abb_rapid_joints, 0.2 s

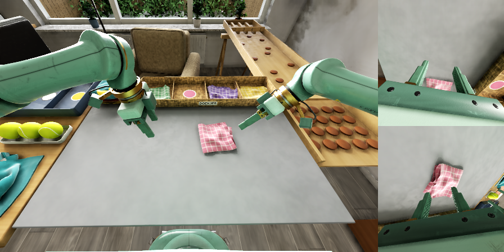R joints 96 63 -82 111 134 -80 25, 496 -200 862, -3 56 -83, -63 63 45, 47. L joints 103 41 -78 118 130 -110 23, 467 118 892, 0 -17 -99, 100 1 0, 57. Torso joints 181. Base. Head 0 52. Camera 216 0 1205, 62 0 -78, 0 -100 0
T_ROB_R: MoveAbsJ [96.2,63.4,-81.7,110.9,134.0,-79.9,25.4], vmax, fine, tool0;
T_ROB_R: g_MoveTo 47.3;
T_ROB_L: MoveAbsJ [102.6,40.6,-77.8,118.0,129.9,-110.1,23.4], vmax, fine, tool0;
T_ROB_L: g_MoveTo 56.8;
Set_torso [180.8];
Set_base [0.0,0.0,0.0];
Set_head [-0.1,51.6];

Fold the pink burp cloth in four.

T_ROB_R: MoveAbsJ [97.1,62.3,-81.6,112.0,132.8,-83.2,22.7], vmax, fine, tool0;
T_ROB_R: g_MoveTo 52.3;
T_ROB_L: MoveAbsJ [102.7,36.4,-78.8,117.0,128.2,-108.9,25.9], vmax, fine, tool0;
Set_head [-0.2,51.6];
